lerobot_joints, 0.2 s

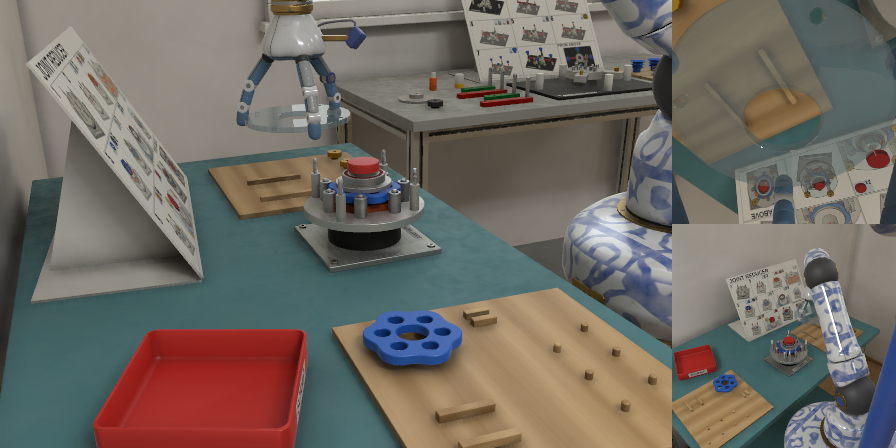R joints 17 37 -35 78 21 72 -82, 475 -328 133, 0 0 -100, 87 50 0, 142, tips 0 -84 144, 72 41 146, -72 41 145. Torso joints 462. Base. Camera 758 666 361, -30 -88 -36, -94 33 -3
{"j1.pos": 16.8, "j2.pos": 36.7, "j3.pos": -34.5, "j4.pos": 78.0, "j5.pos": 21.2, "j6.pos": 71.7, "j7.pos": -82.3, "grip.pos": 100, "thumb_x.pos": 0.0, "thumb_y.pos": -84.1, "thumb_z.pos": 144.4, "index_x.pos": 71.7, "index_y.pos": 40.8, "index_z.pos": 145.6, "middle_x.pos": -71.8, "middle_y.pos": 41.2, "middle_z.pos": 145.4, "t1.pos": 461.5, "forward.pos": 0.0, "left.pos": 0.0, "turn_left.pos": 0.0}

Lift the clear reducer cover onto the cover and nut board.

{"j1.pos": 22.6, "j2.pos": 44.1, "j3.pos": -32.2, "j4.pos": 73.2, "j5.pos": 23.8, "j6.pos": 68.7, "j7.pos": -85.4, "grip.pos": 95, "thumb_x.pos": 0.0, "thumb_y.pos": -64.1, "thumb_z.pos": 149.6, "index_x.pos": 42.7, "index_y.pos": 23.9, "index_z.pos": 152.2, "middle_x.pos": -44.6, "middle_y.pos": 25.9, "middle_z.pos": 152.1, "t1.pos": 461.5, "forward.pos": -0.1, "left.pos": 0.0, "turn_left.pos": 0.0}
